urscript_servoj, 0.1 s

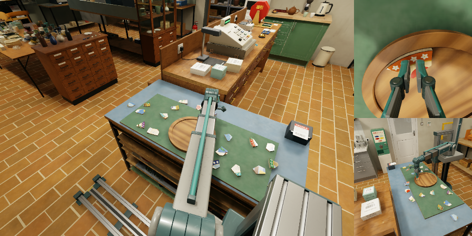R joints 69 89 97 104 0 -89 68, 289 -615 859, 0 0 -100, -68 73 0, 9. Torso joints 605. Base. Camera 4 103 1601, 43 -60 -68, -81 -59 0
servoj([1.2019, 1.5575, 0.097, 0.104, 0.0028, -1.5591, 1.1894])
rq_move(231)
set_torso([0.605])
set_base([0.000, 0.000, 0.0000])

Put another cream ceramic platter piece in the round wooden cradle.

servoj([1.2019, 1.5634, 0.097, 0.104, 0.0029, -1.5643, 1.1888])
rq_move(137)
set_base([0.000, 0.000, 0.0003])
